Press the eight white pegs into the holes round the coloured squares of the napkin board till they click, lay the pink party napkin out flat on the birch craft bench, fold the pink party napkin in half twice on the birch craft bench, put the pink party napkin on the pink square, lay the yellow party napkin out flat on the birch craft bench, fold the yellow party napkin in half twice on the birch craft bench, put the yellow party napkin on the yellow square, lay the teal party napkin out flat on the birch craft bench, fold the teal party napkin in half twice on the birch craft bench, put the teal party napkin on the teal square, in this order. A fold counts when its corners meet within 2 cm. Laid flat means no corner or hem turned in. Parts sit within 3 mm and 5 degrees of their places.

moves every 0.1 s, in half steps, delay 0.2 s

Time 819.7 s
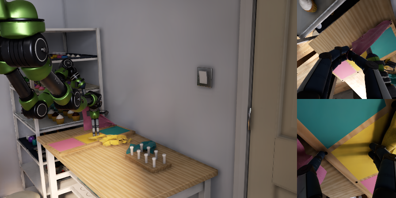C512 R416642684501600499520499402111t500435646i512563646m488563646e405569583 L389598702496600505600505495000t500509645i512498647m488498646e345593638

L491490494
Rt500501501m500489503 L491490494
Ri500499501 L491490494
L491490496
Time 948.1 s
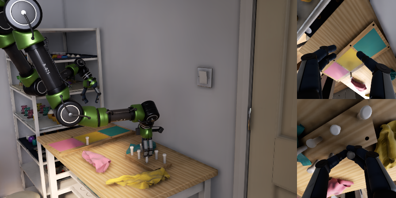C512 R494636576500600500528500404000t500497642i512508645m488508645e421568524 L407599710500600500599500486050t500534645i512467646m488467646e348562639

R498484498
R500484498
R498484498
R498484498
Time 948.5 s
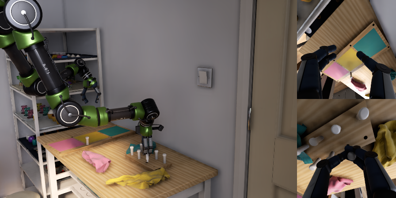C512 R494633576500600500528500404000t500501640i512504643m488503643e420569524 L407599710500600500599500486050t500534645i512467646m488467646e348562639

R496484499
R498484500
R498484498
R498488498
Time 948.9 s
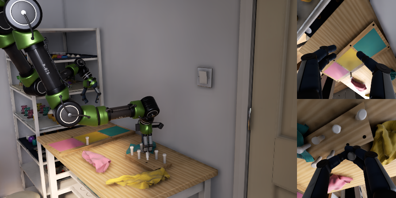C512 R494631576500600500528500404000t500501640i512504643m488503643e420569524 L407599710500600500599500486050t500534645i512467646m488467646e348562639

hold
hold
hold
R498478500t500519487i500484491m500485492 Lt500506500i500494500m500494500
